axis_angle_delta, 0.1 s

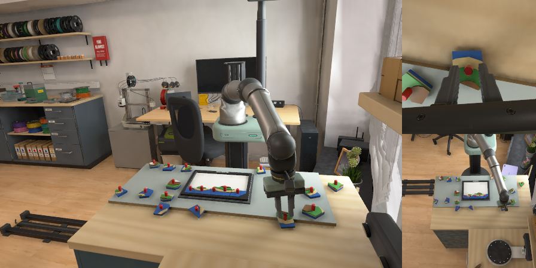R 724 238 48, -2 9 -100, 22 -97 -9, 24. Base. Camera 1441 170 544, -92 -24 -31, -23 97 -6

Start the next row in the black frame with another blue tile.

position: 0.0 0.1 -0.8; rotation: 0.29 -0.95 0.12 0.1
base: 0.0 0.0 0.0
